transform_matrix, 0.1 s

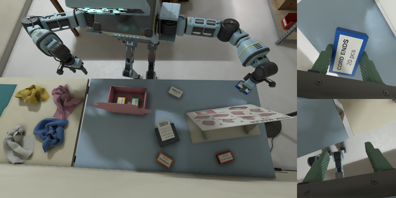R 423 -264 150, 0 0 -100, 0 -100 0, 70. L 318 772 68, 0 1 -100, 83 -56 -1, 50. Base. Camera 810 310 980, -32 -12 -94, -19 98 -6
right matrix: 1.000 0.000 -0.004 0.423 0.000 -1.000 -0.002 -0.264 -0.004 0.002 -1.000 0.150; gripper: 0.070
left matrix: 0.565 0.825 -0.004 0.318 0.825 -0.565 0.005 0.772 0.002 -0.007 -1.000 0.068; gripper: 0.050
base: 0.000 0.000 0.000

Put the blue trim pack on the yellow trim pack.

left matrix: 0.579 0.815 -0.004 0.321 0.815 -0.579 0.005 0.759 0.002 -0.007 -1.000 0.108; gripper: 0.041
